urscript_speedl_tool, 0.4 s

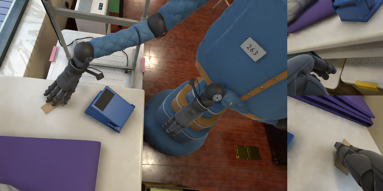R -186 711 311, 0 99 14, -76 9 -65, 28, tips 58 103 74, 33 142 97, 6 153 101, -22 145 97. L 266 712 193, 0 100 0, 73 0 68, 96, tips 17 13 122, 29 -106 123, 6 -107 125, -18 -107 121. Camera 710, 16 91 39, 99 -17 0

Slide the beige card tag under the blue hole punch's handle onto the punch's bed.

speedl(in_tool([-0.029, 0.041, -0.025, 0.24, -0.04, 0.27]), a=5) # right
rq_move(188) # right
set_thumb([0.000, 0.000, 0.000]) # right
set_index([0.000, 0.000, 0.000]) # right
set_middle([0.000, -0.001, 0.003]) # right
set_ring([0.000, 0.000, 0.000]) # right
speedl(in_tool([0.000, 0.000, 0.000, 0.00, 0.00, 0.00]), a=5) # left
rq_move(0) # left
set_thumb([0.000, 0.000, 0.000]) # left
set_index([0.000, 0.000, 0.000]) # left
set_middle([0.000, 0.000, 0.000]) # left
set_ring([0.000, 0.000, 0.000]) # left
